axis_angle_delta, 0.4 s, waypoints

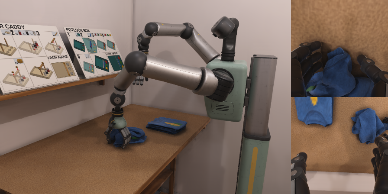R 522 -75 1110, 0 0 -100, 0 100 0, 126, tips 0 -75 145, 23 74 147, 0 74 147, -23 74 147. L 547 202 822, 0 0 -100, 100 0 0, 69, tips 0 44 145, 23 -43 147, 0 -43 147, -23 -42 147. Base. Camera -13 1366 1363, 33 -92 -22, -94 -34 4

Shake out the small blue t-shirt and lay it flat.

right rotation: 0.55 -0.83 -0.13 0.1
left position: 0.0 -0.1 -0.4; gripper: 7.0; thumb: 0.0 0.1 0.0; index: 0.0 0.0 0.0; middle: 0.0 0.0 0.0; ring: 0.0 0.0 0.0
